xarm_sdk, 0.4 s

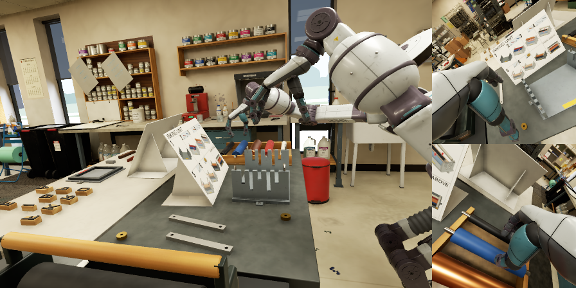R 897 -177 130, -7 0 -100, 100 0 -7, 52, tips 22 23 153, 30 94 155, 6 96 154. L 642 449 298, 0 0 -100, -100 0 0, 119, tips 21 14 152, 30 -130 154, 6 -130 154. Base. Camera 615 1222 401, 28 -93 -22, -96 -27 -8
right.set_servo_cartesian([897.4, -176.7, 130.4, -175.7, 0.1, 90.1])
right.set_gripper_position(370)
right.move_thumb(21.6, 22.6, 153.2)
right.move_index(29.7, 93.7, 154.7)
right.move_middle(5.9, 96.1, 154.3)
left.set_servo_cartesian([641.5, 448.9, 298.3, 180.0, 0.0, -90.0])
left.set_gripper_position(850)
left.move_thumb(21.4, 13.5, 151.9)
left.move_index(29.9, -129.6, 153.6)
left.move_middle(5.8, -130.1, 154.5)
base.move(0.0, 0.0, 0.0)

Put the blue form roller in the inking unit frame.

right.set_servo_cartesian([895.7, -176.9, 114.1, -175.8, 0.1, 90.1])
right.set_gripper_position(394)
right.move_thumb(21.1, 20.0, 153.5)
right.move_index(29.7, 95.3, 155.0)
right.move_middle(5.9, 96.3, 154.6)
left.set_servo_cartesian([641.7, 448.9, 298.2, 180.0, 0.0, -90.0])
